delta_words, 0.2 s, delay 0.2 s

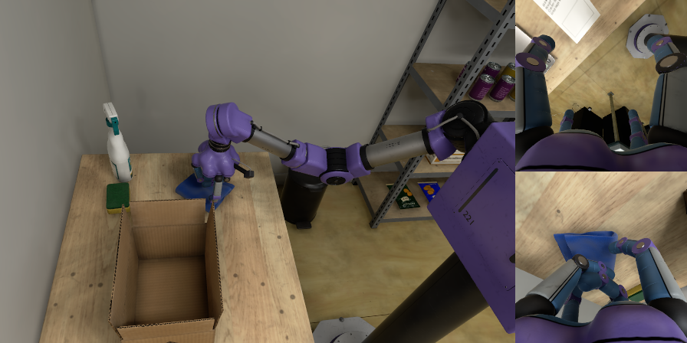R -30 872 724, -9 100 -3, -97 -10 -23, 0, tips 0 20 149, 33 0 179, 0 -24 107, -33 0 179. L 352 642 -31, 0 100 0, -21 0 98, 195, tips 0 110 179, 110 0 179, 0 -110 179, -110 0 179. Camera 940, 10 73 68, 99 -13 0

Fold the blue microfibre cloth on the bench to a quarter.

R left 3 down 38 near 6 tipaway 2 tipright 5 open 1t500508488i500500500m500499505r500500500 L right 0 tipaway 0
